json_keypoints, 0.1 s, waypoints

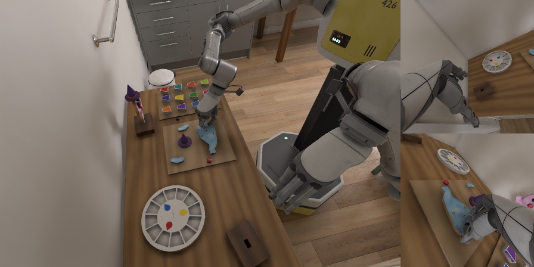R 584 -199 29, 0 0 -100, 99 17 0, 1, tips 18 38 122, 19 63 123, 7 48 69, -11 45 61. L 631 238 277, 0 0 -100, -100 0 0, 104, tips 9 10 133, 25 -112 135, 6 -113 135, -11 -113 131. Camera 886 307 689, -29 -57 -77, -85 52 -7
{"right": {"points": [583.8, -198.5, 149.2, 573.7, -200.5, 29.2, 594.4, -197.0, 29.2], "thumb": [17.6, 38.3, 122.5], "index": [18.9, 63.1, 123.3], "middle": [7.0, 48.0, 69.4], "ring": [-10.8, 45.4, 61.4]}, "left": {"points": [631.0, 238.0, 396.6, 568.9, 238.1, 276.7, 692.6, 238.1, 276.5], "thumb": [8.8, 9.9, 133.1], "index": [24.9, -112.5, 134.8], "middle": [6.5, -112.5, 135.3], "ring": [-11.4, -113.3, 131.3]}}

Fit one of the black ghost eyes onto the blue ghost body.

{"right": {"points": [584.4, -199.5, 145.1, 574.3, -200.9, 25.1, 594.3, -197.3, 25.1], "thumb": [15.7, 43.4, 120.7], "index": [19.1, 58.5, 121.5], "middle": [7.0, 48.1, 69.3], "ring": [-10.8, 45.5, 61.3]}, "left": {"points": [631.0, 237.3, 396.7, 569.0, 237.4, 276.7, 692.7, 237.4, 276.6]}}
